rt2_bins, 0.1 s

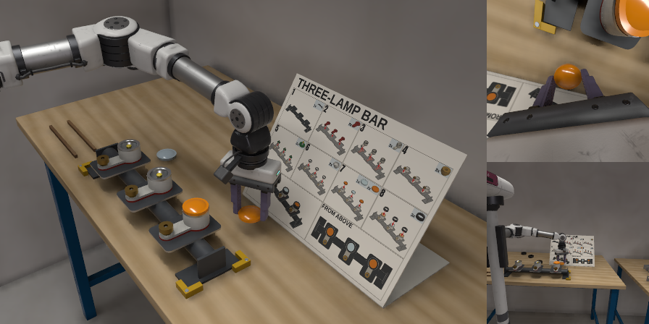R 682 -408 58, -1 -1 -100, -49 87 0, 49. Base. Camera 179 -1072 711, 50 68 -54, 80 -59 -1

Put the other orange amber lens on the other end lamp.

0 126 135 131 128 128 127 164 128 128 128
